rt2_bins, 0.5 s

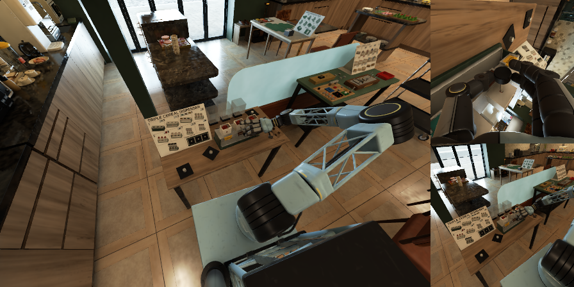R 590 -244 151, 23 82 -53, -7 55 83, 33, tips 0 -28 176, 30 21 177, 0 28 179, -30 103 172. Base. Camera 10 181 937, 57 -18 -80, -30 -96 0

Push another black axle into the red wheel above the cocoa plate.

0 130 128 128 136 129 128 227 128 133 127 128 124 127 128 124 127 128 123 131 128 128 128
